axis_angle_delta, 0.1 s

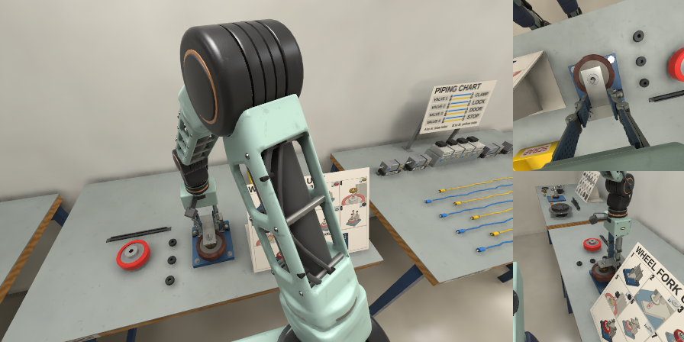R 440 180 118, 0 0 -100, 0 100 0, 39. Base. Camera 2 116 715, 73 -17 -66, -23 -97 0

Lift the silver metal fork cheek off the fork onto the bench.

position: 0.0 0.0 0.5; gripper: 2.8
base: 0.0 0.0 0.0
